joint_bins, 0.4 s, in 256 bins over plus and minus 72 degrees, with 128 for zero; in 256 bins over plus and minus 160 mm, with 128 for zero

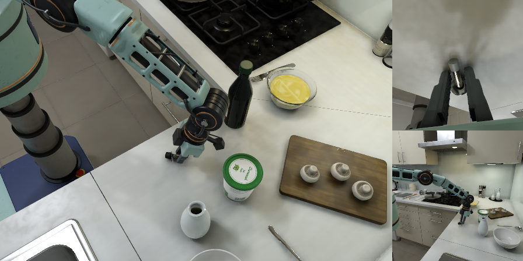R joints 62 91 3 34 -15 72 -26, 320 -603 -3, -30 16 -94, -47 -88 0, 19. Torso joints 380. Camera 95 -973 794, 34 44 -83, 82 -58 3

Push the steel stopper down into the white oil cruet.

128 129 128 127 128 128 128 0 128
